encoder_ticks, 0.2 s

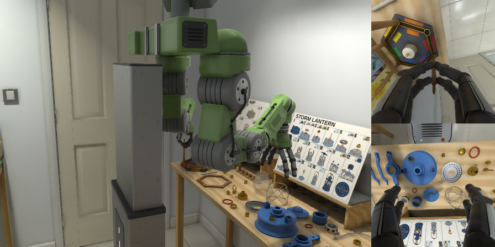R joints -28 -12 82 45 66 -155 4, 459 5 1016, 0 0 -100, 0 100 0, 126, tips 18 -74 147, 18 74 147, -18 74 147, -18 -74 147. L joints 60 13 49 41 31 -108 -42, 356 704 940, 7 25 -96, -96 28 0, 0, tips 18 7 146, 18 -4 146, -18 -9 146, -18 13 146. Torso joints 769. Base. Camera -345 -928 1431, 39 90 -20, 92 -39 2
1729,1915,2987,2556,2801,283,2096,126,18,-74,147,18,74,147,-18,74,147,-18,-74,147,2729,2201,2609,2515,2396,821,1570,0,18,7,146,18,-4,146,-18,-9,146,-18,13,146,769,0,0,2048

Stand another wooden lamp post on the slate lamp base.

1729,1916,2986,2556,2801,283,2096,126,18,-74,147,18,74,147,-18,74,147,-18,-74,147,2729,2201,2610,2515,2396,821,1571,0,18,8,144,18,-3,143,-18,-5,143,-18,7,143,769,0,0,2048
